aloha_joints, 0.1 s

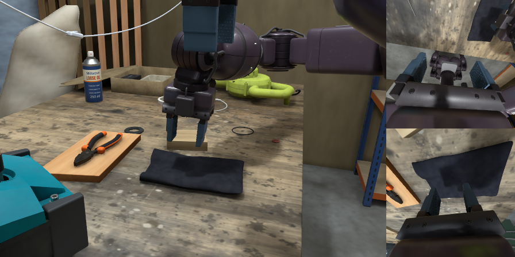R joints 110 61 -61 109 -100 94 -22, 722 -110 82, 7 1 -100, -100 -6 -8, 50. L joints 148 65 -75 113 -66 97 -97, 632 71 300, 0 0 -100, 0 -100 0, 94. Torso joints 53. Camera 521 518 344, 27 -90 -35, -96 -29 2
[2.585, 1.127, -1.313, 1.967, -1.146, 1.695, -1.697, 1.00, 1.918, 1.056, -1.063, 1.894, -1.747, 1.640, -0.383, 0.53, 0.053]

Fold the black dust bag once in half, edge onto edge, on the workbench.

[2.586, 1.127, -1.314, 1.968, -1.146, 1.695, -1.697, 1.00, 1.872, 1.104, -1.049, 2.102, -1.753, 1.646, -0.224, 0.53, 0.053]
